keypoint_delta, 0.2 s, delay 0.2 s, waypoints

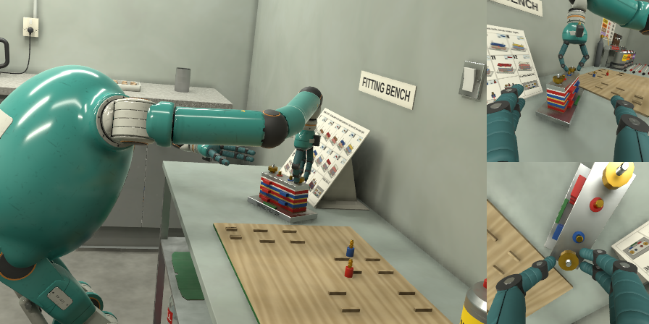R 218 454 1738, 0 100 0, 40 0 92, 35, tips 0 -27 145, 12 25 146, -12 26 146. L 32 454 1877, 84 9 -53, -54 0 -84, 126, tips 0 75 145, 12 -74 147, -12 -74 147. Base. Camera 583, 3 24 97, 99 -11 0

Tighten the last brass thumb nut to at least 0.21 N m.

R500500499504500508498500493t500503500i500496500m500497500 L500500500 B500500500
